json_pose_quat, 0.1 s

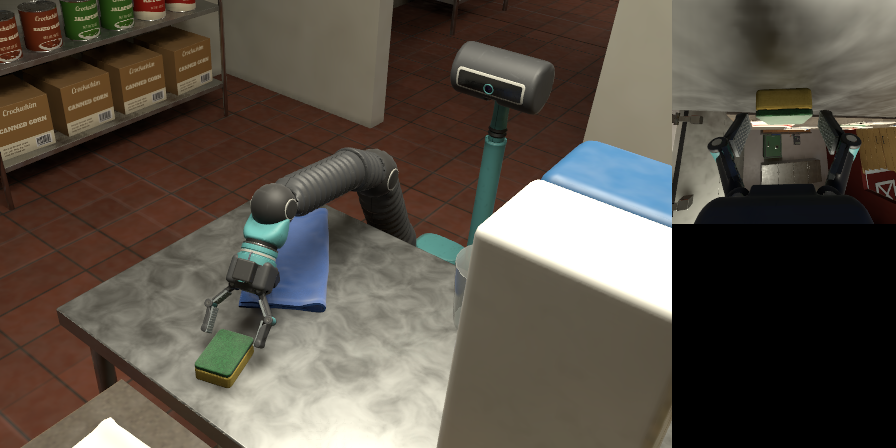R 771 123 936, 68 23 -69, -32 95 0, 84. Camera 1377 789 1769, -66 -50 -56, -63 78 4
{"arm": {"position": [0.771, 0.123, 0.936], "rotation": [0.387, -0.148, 0.908, 0.061], "gripper": 0.084}}

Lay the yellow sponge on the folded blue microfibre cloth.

{"arm": {"position": [0.776, 0.124, 0.927]}}
